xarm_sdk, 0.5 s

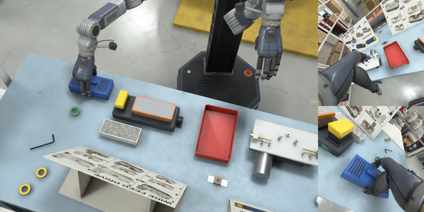R 427 -616 894, 0 0 -100, 97 -23 0, 70, tips 15 8 125, 23 93 127, 6 91 125, -10 43 56, -22 42 51. L 476 -4 1141, 0 0 -100, -100 0 0, 96, tips 15 12 123, 21 -106 124, 4 -106 125, -13 -107 122, -28 -104 102. Camera 1210 -299 2165, -48 -3 -88, -4 100 -1
right.set_servo_cartesian([427.4, -616.3, 893.9, -179.8, -0.2, 76.6])
right.set_gripper_position(616)
right.move_thumb(15.1, 7.9, 124.6)
right.move_index(23.2, 93.4, 127.2)
right.move_middle(6.3, 91.5, 125.4)
right.move_ring(-10.0, 43.2, 55.9)
right.move_little(-22.1, 41.7, 50.7)
left.set_servo_cartesian([476.3, -4.2, 1140.8, 179.8, 0.1, -90.0])
left.set_gripper_position(850)
left.move_thumb(15.0, 12.0, 123.1)
left.move_index(21.1, -105.7, 124.2)
left.move_middle(4.0, -106.2, 125.3)
left.move_ring(-12.5, -106.9, 121.5)
left.move_little(-28.1, -104.4, 102.2)

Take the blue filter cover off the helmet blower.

right.set_servo_cartesian([427.3, -616.4, 894.4, -179.9, -0.2, 76.6])
right.set_gripper_position(762)
right.move_thumb(15.0, -3.7, 123.5)
right.move_index(23.4, 101.0, 126.0)
right.move_middle(6.4, 100.2, 125.4)
right.move_ring(-10.0, 42.2, 57.9)
right.move_little(-22.1, 40.7, 51.7)
left.set_servo_cartesian([476.4, -4.2, 1140.8, 179.9, 0.1, -90.0])
